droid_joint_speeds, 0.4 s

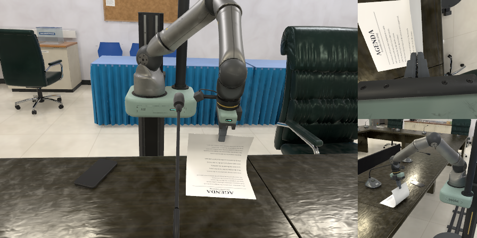R joints -63 48 -49 101 45 66 89, 454 256 888, -22 2 -97, -97 8 22, 2. Torso joints 520. Camera 1160 68 1239, -92 6 -38, 5 100 4

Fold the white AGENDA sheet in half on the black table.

[0.47, 0.38, 0.18, -0.66, 0.00, 0.41, 0.01, 1.00, 0.000]
